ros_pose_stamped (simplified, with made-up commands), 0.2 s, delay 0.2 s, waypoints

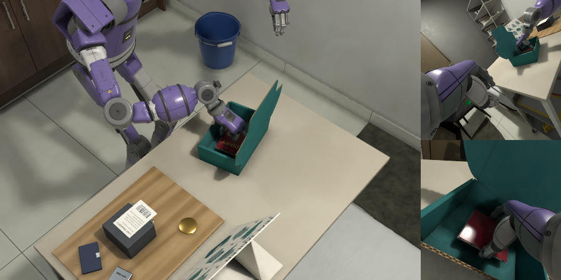R 575 -59 833, 0 0 -100, 99 14 0, 80, tips 14 -2 125, 24 93 125, 7 93 126, -10 44 56. L 465 384 969, 27 -26 -93, -69 62 -37, 31, tips 15 -24 125, 24 -70 125, 6 -70 125, -10 -40 66. Base. Camera 1220 -1008 2246, -39 49 -78, 80 60 -3
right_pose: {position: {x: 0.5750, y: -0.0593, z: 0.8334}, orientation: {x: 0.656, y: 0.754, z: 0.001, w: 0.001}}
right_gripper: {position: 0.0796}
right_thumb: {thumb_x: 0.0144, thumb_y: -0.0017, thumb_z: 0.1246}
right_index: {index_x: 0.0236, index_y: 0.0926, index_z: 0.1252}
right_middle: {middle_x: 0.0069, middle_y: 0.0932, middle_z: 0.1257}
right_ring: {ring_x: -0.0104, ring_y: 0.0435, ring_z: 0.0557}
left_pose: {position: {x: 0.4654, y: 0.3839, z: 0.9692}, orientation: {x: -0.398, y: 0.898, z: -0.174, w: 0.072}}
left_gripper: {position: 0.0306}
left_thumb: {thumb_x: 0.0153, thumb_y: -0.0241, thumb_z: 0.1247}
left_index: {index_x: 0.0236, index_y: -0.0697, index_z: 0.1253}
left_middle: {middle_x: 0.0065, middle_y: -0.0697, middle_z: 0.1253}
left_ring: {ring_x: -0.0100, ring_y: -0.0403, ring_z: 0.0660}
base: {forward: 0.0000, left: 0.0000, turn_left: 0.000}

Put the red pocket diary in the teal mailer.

right_pose: {position: {x: 0.5760, y: -0.0596, z: 0.8150}, orientation: {x: 0.656, y: 0.755, z: 0.003, w: 0.002}}
right_gripper: {position: 0.0656}
right_thumb: {thumb_x: 0.0148, thumb_y: 0.0105, thumb_z: 0.1256}
right_index: {index_x: 0.0231, index_y: 0.0863, index_z: 0.1257}
right_middle: {middle_x: 0.0068, middle_y: 0.0878, middle_z: 0.1254}
right_ring: {ring_x: -0.0103, ring_y: 0.0436, ring_z: 0.0558}
left_pose: {position: {x: 0.4656, y: 0.3834, z: 0.9693}, orientation: {x: -0.397, y: 0.898, z: -0.176, w: 0.071}}
left_gripper: {position: 0.0301}
left_thumb: {thumb_x: 0.0155, thumb_y: -0.0239, thumb_z: 0.1247}
left_index: {index_x: 0.0237, index_y: -0.0702, index_z: 0.1260}
left_middle: {middle_x: 0.0064, middle_y: -0.0695, middle_z: 0.1249}
left_ring: {ring_x: -0.0100, ring_y: -0.0403, ring_z: 0.0669}
base: {forward: 0.0002, left: 0.0003, turn_left: 0.000}
